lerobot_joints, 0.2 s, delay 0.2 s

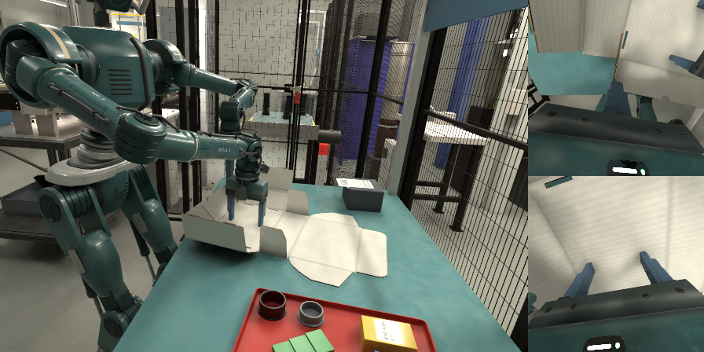R joints 67 7 -93 73 70 -78 -21, 458 18 15, 0 0 -100, 100 -1 0, 81. L joints 72 43 -92 121 71 -85 80, 349 137 91, 0 0 -100, 1 -100 0, 0. Torso joints 434. Base. Camera 760 -748 442, -30 89 -34, 94 33 5
{"right_j1.pos": 67.4, "right_j2.pos": 7.2, "right_j3.pos": -93.1, "right_j4.pos": 73.2, "right_j5.pos": 70.1, "right_j6.pos": -78.1, "right_j7.pos": -20.7, "right_grip.pos": 74, "left_j1.pos": 71.7, "left_j2.pos": 43.0, "left_j3.pos": -92.2, "left_j4.pos": 121.2, "left_j5.pos": 71.0, "left_j6.pos": -84.8, "left_j7.pos": 79.9, "left_grip.pos": 0, "t1.pos": 434.3, "forward.pos": 0.0, "left.pos": 0.0, "turn_left.pos": 0.0}

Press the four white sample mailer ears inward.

{"right_j1.pos": 66.5, "right_j2.pos": 6.9, "right_j3.pos": -93.6, "right_j4.pos": 71.9, "right_j5.pos": 70.0, "right_j6.pos": -77.2, "right_j7.pos": -21.6, "right_grip.pos": 74, "left_j1.pos": 72.4, "left_j2.pos": 39.5, "left_j3.pos": -90.4, "left_j4.pos": 108.2, "left_j5.pos": 73.3, "left_j6.pos": -83.5, "left_j7.pos": 70.3, "left_grip.pos": 1, "t1.pos": 433.3, "forward.pos": 0.0, "left.pos": 0.0, "turn_left.pos": 0.0}
